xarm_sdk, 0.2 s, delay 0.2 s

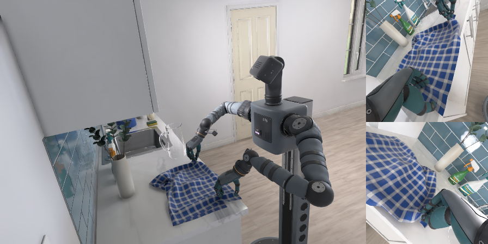R 372 -287 48, 6 -3 -100, 98 19 5, 0, tips 15 38 125, 22 51 126, 1 50 126, -13 46 122, -28 49 109. L 350 56 29, -1 0 -100, -75 66 1, 46, tips 15 -16 124, 21 -77 126, 4 -77 125, -13 -78 122, -28 -80 109. Camera 752 790 673, -29 -90 -32, -93 34 -13
right.set_servo_cartesian([371.6, -287.3, 48.3, 177.0, 2.6, 100.6])
right.set_gripper_position(0)
right.move_thumb(14.5, 37.6, 124.6)
right.move_index(21.7, 51.0, 125.9)
right.move_middle(1.4, 50.4, 125.6)
right.move_ring(-12.6, 46.5, 121.9)
right.move_little(-27.6, 49.2, 109.3)
left.set_servo_cartesian([350.2, 55.7, 29.5, 179.6, -0.1, -131.6])
left.set_gripper_position(407)
left.move_thumb(14.5, -15.9, 124.5)
left.move_index(21.1, -76.9, 125.7)
left.move_middle(4.0, -77.0, 125.2)
left.move_ring(-12.6, -77.8, 121.8)
left.move_little(-27.6, -79.8, 109.2)

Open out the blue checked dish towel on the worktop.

right.set_servo_cartesian([371.9, -287.3, 48.4, 177.0, 2.5, 100.6])
right.move_thumb(19.7, 75.1, 104.7)
right.move_index(18.6, 29.7, 115.4)
right.move_middle(4.7, 39.6, 119.5)
right.move_ring(-12.6, 47.2, 121.8)
right.move_little(-27.7, 49.4, 109.3)
left.set_servo_cartesian([350.1, 55.5, 26.3, 179.5, -0.1, -131.5])
left.move_thumb(13.8, -15.6, 124.5)
left.move_index(21.6, -77.1, 125.2)
left.move_middle(4.1, -77.4, 124.9)
left.move_little(-27.5, -79.9, 109.1)
